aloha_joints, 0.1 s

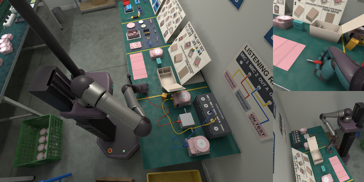R joints 30 111 41 121 -8 -60 -45, 314 262 -4, -9 45 -89, 98 18 0, 2, tips 18 33 106, 19 57 108, 7 44 67, -10 40 60, -21 39 54. Torso joints 880. Base. Camera 402 -338 997, -12 49 -87, 99 4 -11
[0.516, 1.946, 0.718, 2.117, -0.141, -1.043, -0.781, 0.02, 0.018, 0.033, 0.106, 0.019, 0.057, 0.108, 0.007, 0.044, 0.067, -0.010, 0.040, 0.060, -0.021, 0.039, 0.054, 0.880, 0.000, 0.000, 0.000]

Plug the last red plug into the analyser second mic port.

[0.516, 1.946, 0.718, 2.116, -0.141, -1.042, -0.781, 0.00, 0.018, 0.036, 0.105, 0.019, 0.054, 0.107, 0.007, 0.044, 0.066, -0.010, 0.041, 0.058, -0.021, 0.040, 0.053, 0.880, 0.000, 0.000, 0.000]
